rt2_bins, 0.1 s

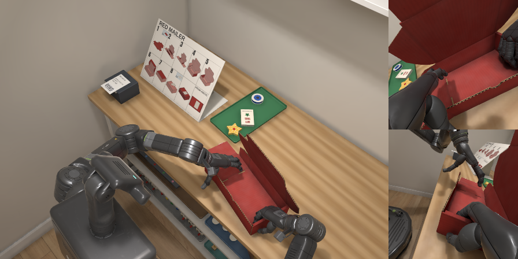R 490 -212 824, -31 18 -93, 25 96 10, 4, tips 15 38 124, 21 57 125, 5 58 125, -12 58 121, -28 76 109. L 513 2 858, -7 -21 -97, -98 19 3, 96, tips 15 35 107, 21 -129 108, 4 -130 109, -13 -130 105, -30 -124 84. Base. Camera -24 -469 2045, 41 48 -78, 75 -66 -1

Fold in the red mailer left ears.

0 128 128 128 128 128 128 255 128 128 128 128 128 128 128 128 128 128 128 128 128 128 128 132 136 128 116 128 133 0 128 128 128 128 128 128 128 128 128 128 128 128 128 128 128 128 128 128
